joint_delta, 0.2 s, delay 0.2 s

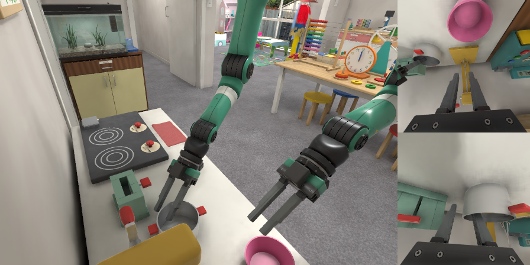R joints -27 8 54 -10 -17 13, 402 -8 44, 66 28 -69, -39 92 0, 36. L joints 0 -35 117 0 -29 0, 274 200 164, 80 0 -61, 0 100 0, 23. Torso joints 469. Base. Camera 516 373 540, -42 -73 -53, -87 49 1

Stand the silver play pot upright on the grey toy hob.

R500500500499500501464 L501500500502500497500 B500500500
